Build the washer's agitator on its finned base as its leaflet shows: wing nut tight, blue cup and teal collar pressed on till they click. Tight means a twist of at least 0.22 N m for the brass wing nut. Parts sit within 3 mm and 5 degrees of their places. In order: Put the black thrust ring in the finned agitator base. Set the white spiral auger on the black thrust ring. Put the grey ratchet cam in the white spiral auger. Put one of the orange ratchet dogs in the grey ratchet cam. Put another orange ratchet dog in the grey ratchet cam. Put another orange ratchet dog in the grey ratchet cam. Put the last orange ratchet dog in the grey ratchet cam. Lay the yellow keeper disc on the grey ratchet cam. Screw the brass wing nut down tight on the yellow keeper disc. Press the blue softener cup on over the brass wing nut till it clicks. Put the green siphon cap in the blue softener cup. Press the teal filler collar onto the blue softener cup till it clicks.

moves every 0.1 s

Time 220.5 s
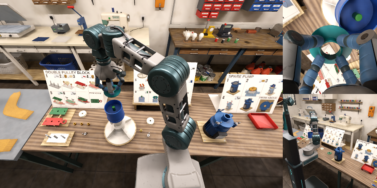C548 R465604352500600501403500476039t500472657i530500657m500529657r473500657e524551315 E503549

R508500447499495500500e521487469
R506503456499496499500m501479490e516490473
R503507470
R502509483m501479490
R502507493m501479490
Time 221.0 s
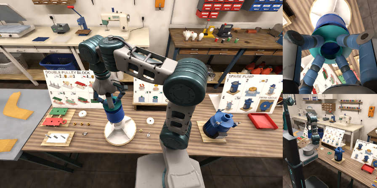C548 R468606335500600500404500471039t500472657i530500657m500529657r473500657e533547304 E503549

Rm501479490
Ri478500490m501479490
Rm501479490
R500501501m501479490
R500503501499500498500m501479490
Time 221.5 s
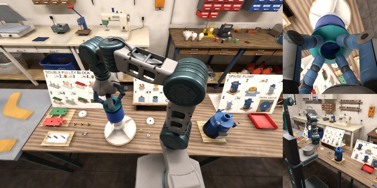C548 R468607335501600500404501471039t500472657i530500657m500529657r473500657e533547304 E503549

R500506501498500495500m501479491
R499507501497500494500m501479490
R499507500497500494500m502479490
R500506500498500496500m502479490
R500504500m502479490
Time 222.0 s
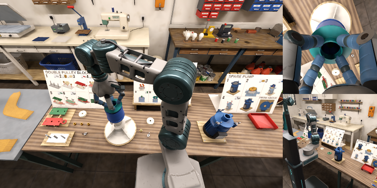C548 R468610335509599496405508471039t500472657i530500657m500529657r473500657e527547306 E503549

R498502502m502479490e498503506
R496500503m502479490e497504506
R497501502501500502500m502479491e500500500
R499501500502500504500m502479491e506497495
R501502500503500505500m502479491r520500491
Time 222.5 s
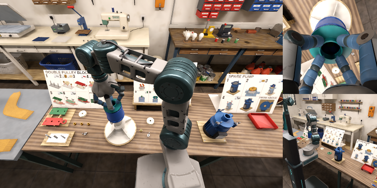C548 R467611336506600497404505471039t500472657i530500657m500529657r473500657e527548307 E503549

R502503500503500505500m502479490
R503504499502500504500m502479490
R503506499501500504500m502478490
R502506499m502479491
R501507500m502479491
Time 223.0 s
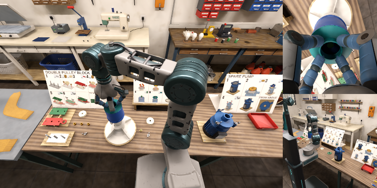C548 R468612335500600500404500471039t500472657i530500657m500529657r473500657e533547305 E503549

Rm502479491
R500507501m502478490
Rm502478491
Rm500479491r521500490
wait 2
R500506501
R500504501
R500503501
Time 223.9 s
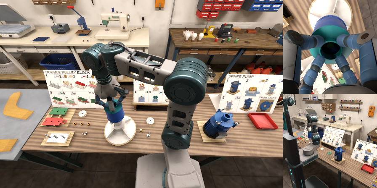C548 R468612335500600500404500471039t500472657i530500657m500529657r473500657e533547305 E503549

R500503500
hold
R500502500
hold
hold
hold
R500501500
hold
R500500500
hold
R500499500
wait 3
R501498501
hold
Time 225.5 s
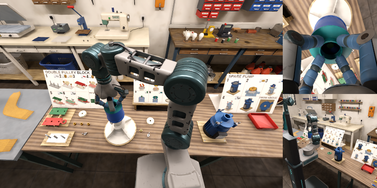C548 R468612335500600500404500471039t500472657i530500657m500529657r473500657e533547305 E503549

R500500500
hold
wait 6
R501501500t500511495i483500493m500484493r516500493
Rt500504499i494500498m500494498r506500498
Rt500499500i501500500m500501500r499500500
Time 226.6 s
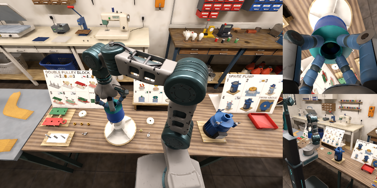C548 R468612335500600500404500471040t500471657i531500657m500530657r472500657e533547305 E503549

Rt500497500i503500500m500503500r497500500
Rt500495500i505500500m500505500r495500500
Rt500491500i509500500m500509500r489500500
Rt500490500i510500500m500510500r488500500
Rt500491500i509500500m500508500r489500500
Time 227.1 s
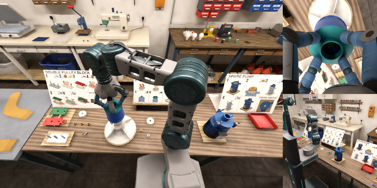C548 R468612335500600500404500471059t500461657i540500657m500540657r462500657e533547305 E503549

Rt500494500i506500500m500504500r492500500
Rt500498500i500500501m500499500r497500500
Rt500505499i491500498m500492498r508500498
Rt500512497i482500495m500483495r519500495
Rt500515496i477500493m500479493r524500493
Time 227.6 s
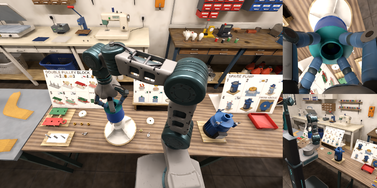C548 R468612335500600500404500471047t500466655i532500655m500531655r469500654e533547305 E503549

Rt500512496i482500494m500483494r519500494
R500499500t500493503i509500504m500510504r489500504
R502492498t500486504i514500504m500516504r483500504
R506481494t500484504i516500504m500518504r481500504
R514474485t500487501i515500501m500515501r484500501
